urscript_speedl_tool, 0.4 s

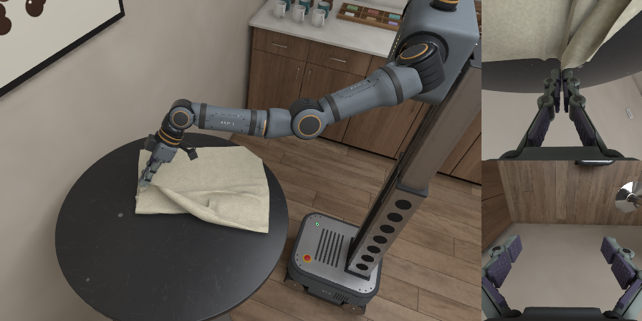R 372 490 1386, 0 100 0, -38 0 -93, 106. L -232 762 630, -49 82 -30, 30 -16 -94, 2. Camera 1908, 4 73 69, 100 -5 0

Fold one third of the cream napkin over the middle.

speedl(in_tool([-0.001, 0.000, 0.000, 0.00, 0.00, 0.00]), a=5) # right
rq_move(0) # right
speedl(in_tool([0.032, -0.055, 0.038, 0.00, -0.09, -0.02]), a=5) # left
rq_move(244) # left
